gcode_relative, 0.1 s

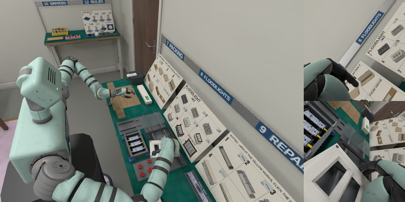R 564 -119 70, 7 -1 -100, 32 95 1, 81, tips 13 -21 97, 18 99 98, 3 99 100. L 499 292 168, 76 0 -65, -63 18 -75, 17, tips 13 -19 104, 13 -60 106, 5 -36 62. Base. Camera 268 -573 920, 30 68 -67, 93 -38 4

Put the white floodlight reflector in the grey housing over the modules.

T1 G91 G1 X-7.1 Y7.1 Z0.2 A0.1 B0.3 C-4.1 S80.6
